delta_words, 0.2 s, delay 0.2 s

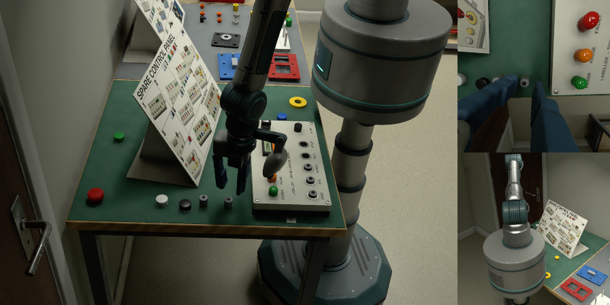R 56 840 879, 1 100 1, 95 0 -32, 30. Base. Camera 911, 3 64 77, 100 -4 0

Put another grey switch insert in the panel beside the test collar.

R left 8 down 15 near 5 cw 2 tipleft 1 B500500500
